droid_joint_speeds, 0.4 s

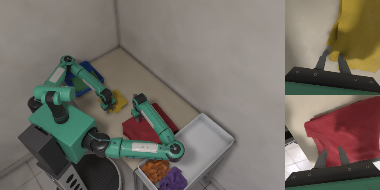R joints 93 67 -84 132 -83 96 4, 416 -282 182, 0 0 -100, 89 -47 0, 35. L joints 89 21 -107 116 -100 74 -11, 438 16 18, 2 -1 -100, 95 -30 2, 34. Torso joints 601. Base. Camera -297 -754 1543, 52 33 -79, 53 -85 0

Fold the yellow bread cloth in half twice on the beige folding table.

[0.00, 0.00, 0.00, 0.00, 0.00, 0.00, 0.00, 0.68, -0.03, -0.01, -0.02, -0.02, -0.04, -0.02, 0.00, 0.69, 0.000, 0.000, 0.000, 0.000]
